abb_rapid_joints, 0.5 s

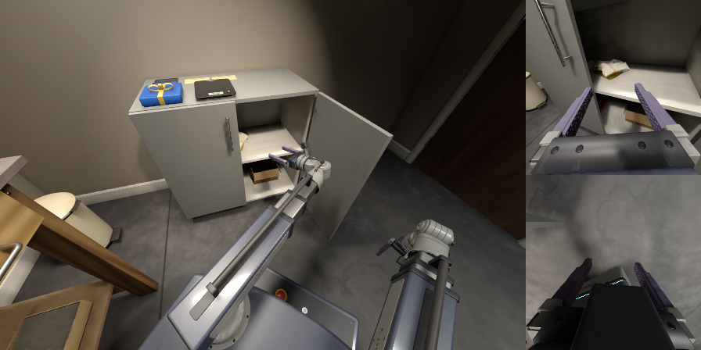R joints 14 14 16 0 -90 18, 466 -276 389, 0 0 -100, -53 -85 0, 80. L joints -11 69 70 -79 -81 -92, 658 290 582, 33 93 -19, 94 -33 0, 80. Torso joints 137. Camera 32 38 1091, 63 33 -70, 47 -88 0
T_ROB_R: MoveAbsJ [14.3,14.1,16.2,-0.1,-90.2,17.8], vmax, fine, tool0;
T_ROB_R: g_MoveTo 80.0;
T_ROB_L: MoveAbsJ [-10.7,69.0,70.1,-79.2,-81.3,-91.6], vmax, fine, tool0;
T_ROB_L: g_MoveTo 80.0;
Set_torso [137.5];

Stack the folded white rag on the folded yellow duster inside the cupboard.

T_ROB_L: MoveAbsJ [-11.3,66.8,68.0,-79.3,-81.3,-91.6], vmax, fine, tool0;
